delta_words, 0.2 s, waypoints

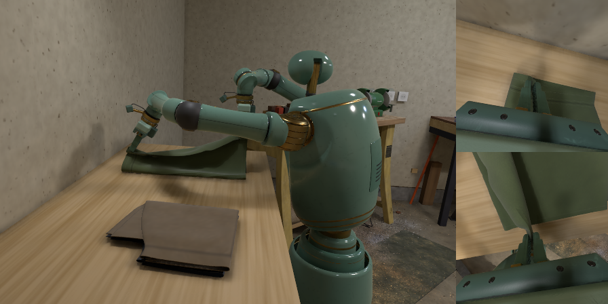R 73 270 1272, 1 100 0, 3 0 100, 7. L -352 341 1228, -50 87 1, 3 0 100, 7. Base. Camera 1231, 1 27 96, 100 -6 0

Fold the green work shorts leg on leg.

R right 0 open 1 L right 0 tipaway 0 open 1 B517469500
